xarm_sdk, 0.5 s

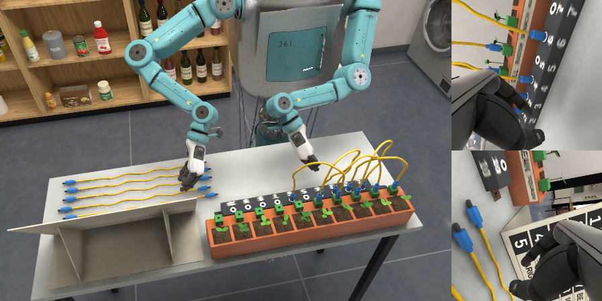R 456 -445 68, 3 -58 -82, 100 2 2, 14, tips 15 26 124, 15 67 125, 7 43 74. L 460 -22 66, 4 57 -82, -100 2 -3, 14, tips 15 -26 124, 15 -67 125, 7 -43 74. Base. Camera 1208 -446 987, -68 12 -72, 19 98 -1
right.set_servo_cartesian([455.9, -445.2, 68.2, 178.3, 35.3, 90.4])
right.set_gripper_position(122)
right.move_thumb(14.5, 26.4, 124.4)
right.move_index(15.0, 67.3, 125.3)
right.move_middle(6.5, 43.1, 73.7)
left.set_servo_cartesian([459.6, -22.3, 66.2, -177.7, 34.8, -89.7])
left.set_gripper_position(123)
left.move_thumb(15.1, -26.4, 124.1)
left.move_index(15.4, -67.4, 125.2)
left.move_middle(6.6, -43.3, 73.7)
base.move(0.0, 0.0, 0.0)

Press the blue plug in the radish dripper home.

right.set_servo_cartesian([455.9, -445.1, 68.0, 178.2, 35.2, 90.4])
right.move_thumb(14.7, 26.5, 124.4)
right.move_index(14.9, 67.3, 125.1)
right.move_middle(6.5, 43.2, 74.0)
left.set_servo_cartesian([459.5, -22.2, 66.1, -177.8, 34.8, -89.7])
left.set_gripper_position(124)
left.move_thumb(14.5, -25.8, 124.2)
left.move_index(15.0, -68.0, 124.4)
base.move(0.0, -33.0, 0.0)
